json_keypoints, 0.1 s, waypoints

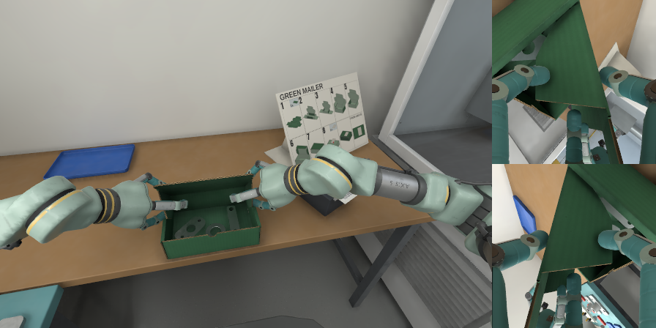R 512 -83 151, 53 54 -65, -84 21 -50, 58, tips 0 -37 147, 32 19 147, -32 18 146. L 510 103 151, 56 -51 -65, 82 26 50, 58, tips 0 37 146, 32 -18 147, -33 -19 146. Base. Camera 111 -14 565, 77 -13 -63, -17 -99 0
{"right": {"points": [448.6, -148.0, 228.8, 545.0, -91.2, 170.4, 479.8, -74.5, 131.1], "thumb": [0.0, -37.3, 146.5], "index": [32.0, 18.5, 146.6], "middle": [-31.7, 18.3, 146.5]}, "left": {"points": [442.4, 164.1, 228.7, 542.2, 112.9, 170.7, 477.7, 92.1, 131.1], "thumb": [0.0, 37.3, 146.0], "index": [32.0, -18.5, 146.7], "middle": [-32.5, -18.5, 146.5]}, "base": [0.0, 0.0, 0.000]}

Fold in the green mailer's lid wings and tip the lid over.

{"right": {"points": [441.6, -148.4, 225.8, 538.0, -91.6, 168.5, 475.6, -74.8, 129.7], "thumb": [0.0, -35.5, 146.8], "index": [30.5, 18.1, 146.7], "middle": [-32.0, 18.3, 146.4]}, "left": {"points": [436.9, 165.7, 226.4, 536.6, 113.5, 169.6, 473.9, 93.7, 129.7], "thumb": [0.0, 35.8, 146.6], "index": [30.2, -18.2, 146.4], "middle": [-32.7, -17.9, 146.4]}, "base": [0.0, -0.3, 0.002]}
